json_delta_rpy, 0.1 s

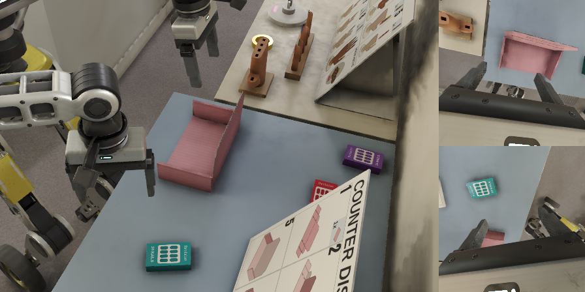R 509 -139 139, 0 -1 -100, -74 -67 0, 100. L 455 174 180, 18 5 -98, 30 -95 0, 96. Base. Camera 908 -432 753, -38 57 -73, 81 58 3

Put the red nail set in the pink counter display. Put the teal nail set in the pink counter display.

{"base": {"forward": 21.5, "left": 0.0, "turn_left": 0.0}}
